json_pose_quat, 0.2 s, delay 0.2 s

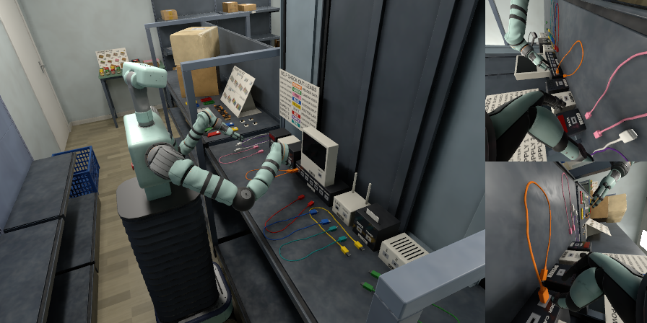R 589 -142 90, 61 -1 -79, 1 100 0, 14, tips 13 21 104, 13 58 106, 6 36 62. L 448 196 119, 64 28 -72, -40 92 0, 81, tips 13 10 103, 18 -89 104, 3 -90 105. Base. Camera -26 -1199 882, 29 80 -53, 92 -38 -7
{"right": {"position": [0.589, -0.142, 0.090], "rotation": [0.325, 0.006, 0.946, -0.004], "gripper": 0.014, "thumb": [0.013, 0.021, 0.104], "index": [0.013, 0.058, 0.106], "middle": [0.006, 0.036, 0.062]}, "left": {"position": [0.448, 0.196, 0.119], "rotation": [0.369, -0.192, 0.906, 0.076], "gripper": 0.081, "thumb": [0.013, 0.010, 0.103], "index": [0.018, -0.089, 0.104], "middle": [0.003, -0.090, 0.105]}, "base": [0.000, 0.000, 0.000]}

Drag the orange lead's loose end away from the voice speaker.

{"right": {"position": [0.589, -0.138, 0.090], "rotation": [0.325, 0.005, 0.946, -0.005], "thumb": [0.013, 0.020, 0.104], "index": [0.013, 0.058, 0.105], "middle": [0.005, 0.037, 0.062]}, "left": {"position": [0.448, 0.200, 0.118], "rotation": [0.369, -0.192, 0.906, 0.074]}, "base": [0.000, -0.013, -0.003]}
